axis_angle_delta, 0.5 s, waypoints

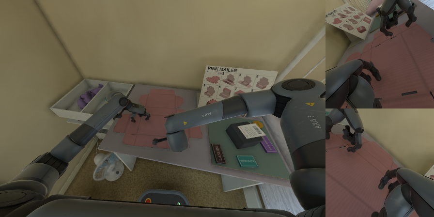R 441 -24 801, 12 0 -99, 99 1 12, 32, tips 17 13 112, 27 80 114, 6 44 75, -13 40 67. L 539 168 790, -3 2 -100, -34 94 3, 40, tips 17 -5 121, 27 -80 114, 6 -43 75, -13 -41 67. Base. Head 3 48. Camera 129 4 1363, 67 3 -74, 5 -100 0

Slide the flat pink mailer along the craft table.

right position: 4.9 -5.9 0.3; rotation: -0.05 0.95 -0.30 3.6; gripper: 1.9; thumb: 0.0 1.0 -0.5; index: -0.1 -1.1 -0.7; middle: 0.0 0.0 -0.1; ring: 0.0 0.0 -0.1
left position: 1.9 4.7 0.0; rotation: 0.03 0.02 1.00 18.5; gripper: 2.3; thumb: 0.0 -1.2 -1.3; index: 0.0 0.8 -0.5; middle: 0.0 0.0 0.0; ring: 0.0 0.0 0.0
base: 0.0 0.0 0.0
head: 0.2 0.0
